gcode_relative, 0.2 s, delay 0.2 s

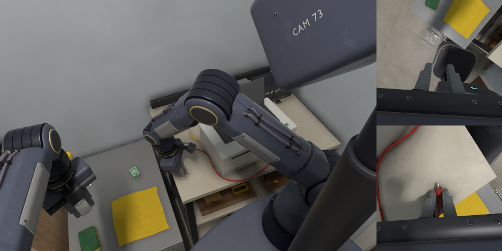R 426 -3 16, -16 -17 -97, -70 71 -1, 11. L 332 300 267, -2 1 -100, 26 -97 -1, 27. Base. Camera -61 205 825, 60 -32 -74, -54 -83 -9

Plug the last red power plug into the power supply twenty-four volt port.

T1 G91 G1 X0.4 Y0.6 Z20.3 A1.4 B-1.5 C0.7 S0.0
